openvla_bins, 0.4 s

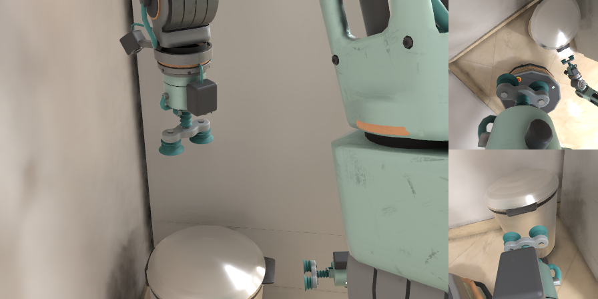R 166 260 968, -98 7 16, 11 -50 86, 40. L -50 -8 616, -1 87 50, 78 -31 54, 40. Camera 1059, 1 -87 -50

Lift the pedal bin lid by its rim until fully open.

93 143 142 130 120 145 255 128 128 128 128 128 128 255
